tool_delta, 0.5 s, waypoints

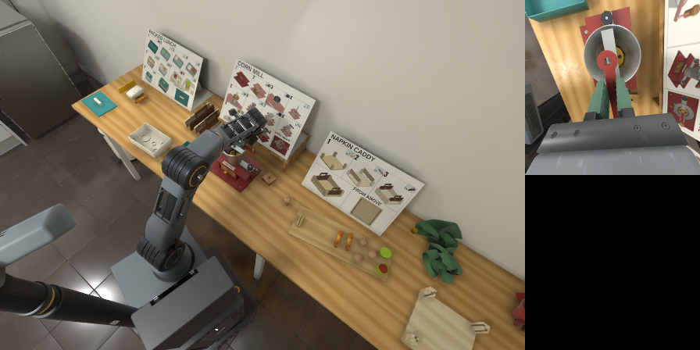R -40 885 708, -27 94 22, 61 -1 79, 15. Base. Camera 1121, 5 85 53, 100 -5 0

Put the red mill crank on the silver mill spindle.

R496500510500500500485 B500500500
